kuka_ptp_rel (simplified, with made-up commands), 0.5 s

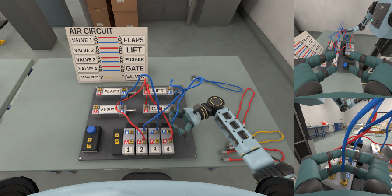R joints 6 29 -22 85 115 -97 -10, 322 -85 953, -40 91 -5, 91 40 0, 2, tips 19 -8 109, 19 10 109, -19 10 108, -19 -11 107. L joints -18 69 44 86 142 -110 17, 346 418 1222, 9 -94 -34, -99 -10 1, 25, tips 19 21 109, 19 -21 109, -19 -21 109, -19 21 109. Torso joints 791. Base. Head 0 57. Camera 122 2 1478, 54 0 -84, 0 -100 0

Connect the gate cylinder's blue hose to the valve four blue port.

R: PTP_REL {A1 0.11, A2 -0.46, A3 -0.34, A4 -0.70, A5 -0.43, A6 0.12, A7 -0.54}
R: GRIP(0.0)
L: PTP_REL {A1 0.00, A2 0.00, A3 0.01, A4 -0.06, A5 0.00, A6 -0.04, A7 -0.03}
L: GRIP(25.4)
